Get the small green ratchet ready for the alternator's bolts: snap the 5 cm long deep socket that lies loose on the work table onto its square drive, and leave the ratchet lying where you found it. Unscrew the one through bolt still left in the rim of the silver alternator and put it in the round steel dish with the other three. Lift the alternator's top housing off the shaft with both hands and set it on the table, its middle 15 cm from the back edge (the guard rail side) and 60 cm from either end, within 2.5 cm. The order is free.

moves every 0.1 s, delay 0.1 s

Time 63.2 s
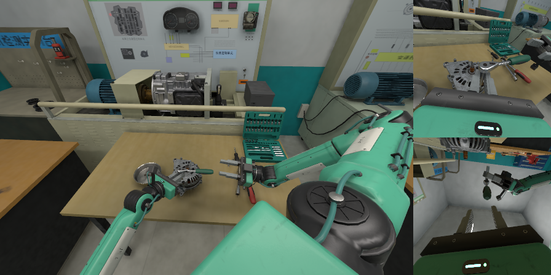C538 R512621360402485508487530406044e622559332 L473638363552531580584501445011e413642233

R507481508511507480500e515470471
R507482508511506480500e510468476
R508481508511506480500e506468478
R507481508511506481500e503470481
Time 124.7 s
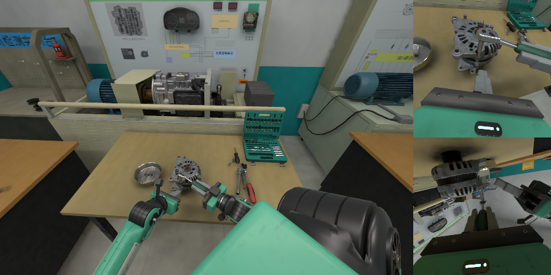C538 R485644355419501558442500419021e605638269 L468660353535557574590500457000e416646227

R507499512500482500500
R506499512500481500500
R504499511501482500500
R503499511501482499500
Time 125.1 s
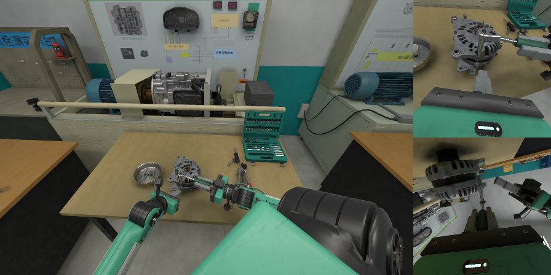C538 R487644360405499531469499405021e617621297 L468660353535557574590500457000e416646226

R503498511500481499500e503466554
R503498511500481499500e497469550
R502499511500481500500
R501499511500480500500
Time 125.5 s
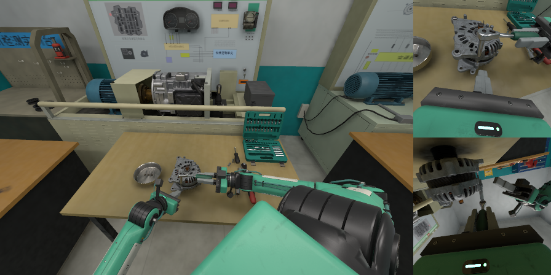C538 R488644365400499502498500400021e616608319 L468660353535557574590500457000e416646226

R500498511500481499500
R499498511500481499500
R499499510500481499500
R498499510500481499500
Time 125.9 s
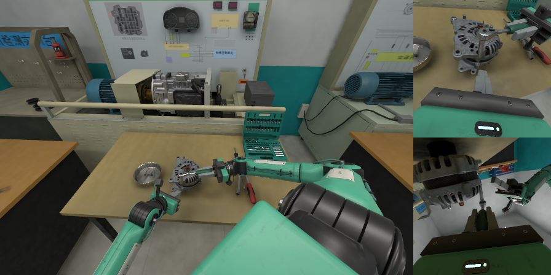C538 R488644370404500472528500404021e607605333 L468660352535557574590500457000e416646226

R496499510500481500500
R494499509501481500500
R493498508500482499500
R493498508500482499500
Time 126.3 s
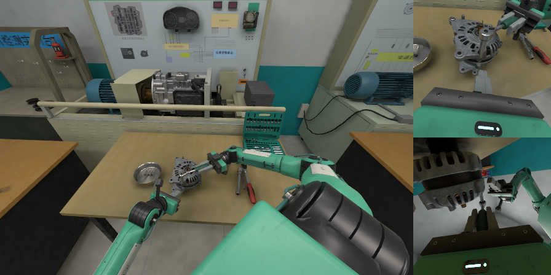C538 R486644375414500448552500414021e596609340 L468660352535557574591500457000e416646226

R492499507500481500500
R491498506500482501500
R494498502500489500500
hold
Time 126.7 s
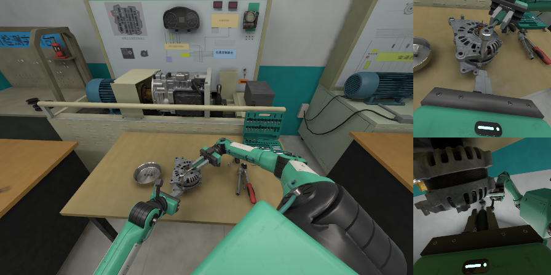C538 R483644379432500427573500432021e578613349 L468660352535557574591500457000e416646226

hold
R503499493501508500500
R506498490501515500500
R508498488501518499500
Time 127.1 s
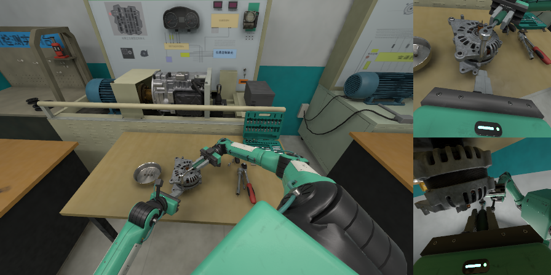C538 R484644377424501435565500424021e584612346 L468660352535557574590500457000e416646226

R507497488501517499500
R506497488501517498500
R505497488501517498500
R504498488501517499500
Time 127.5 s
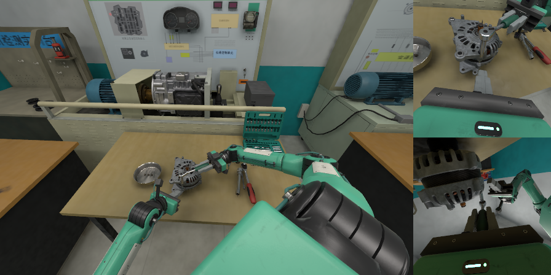C538 R487643373409504458542500409021e601605339 L468660352535557574590500457000e416646226

R504498488501518499500
R504498487501517499500
R503498487501517500500
R502499487500517500500e519502476
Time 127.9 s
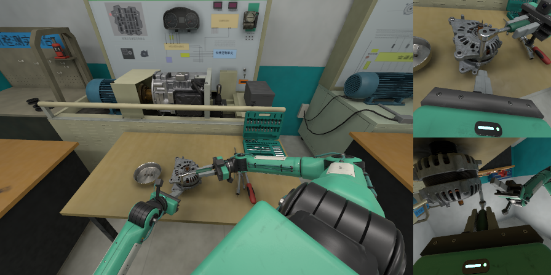C538 R488643369402505480520500402021e610600334 L468660352535557574590500457000e416646226

R501498487500517500500
R501499487500517500500
R500499487500517500500
R499499487500517501500
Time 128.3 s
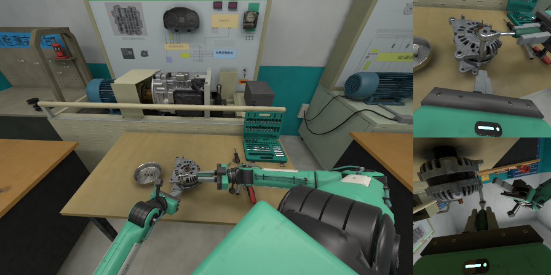C538 R488643364400505507493500400021e618602321 L468660353535557574590500457000e416646226

R498499488500517500500
R497499488500517500500
R497499488501517500500
R496499488501517501500
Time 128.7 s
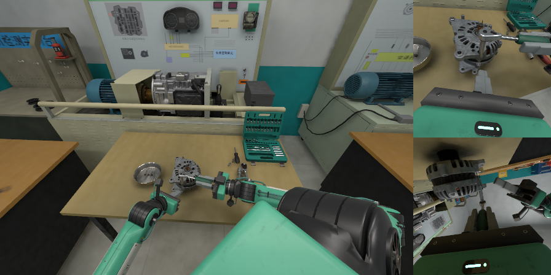C538 R488643359406506533467500406021e620616301 L468660353535557574590500457000e416646227

R495499488500517500500
R494499488500517500500
R494499489501516500500
R496499493500510501500
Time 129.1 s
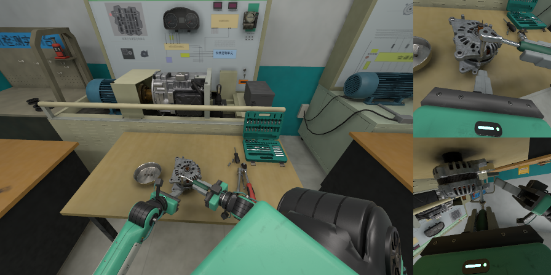C538 R486643354420506559441500419021e606637268 L468660353535557574590500457000e416646227

hold
hold
hold
R503499504501492500500
